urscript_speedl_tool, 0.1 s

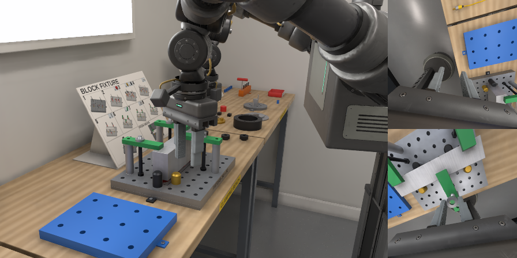R 43 325 1035, 0 100 1, 56 -1 83, 27. L -5 273 650, 0 100 0, -64 0 76, 39. Base. Camera 514, 1 32 95, 100 -3 0

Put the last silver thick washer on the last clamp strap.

speedl(in_tool([0.000, 0.000, 0.000, 0.00, 0.00, 0.00]), a=5) # right
rq_move(221) # right
speedl(in_tool([0.000, 0.000, 0.000, 0.00, 0.00, 0.00]), a=5) # left
rq_move(165) # left
set_base([0.000, 0.000, 0.00])
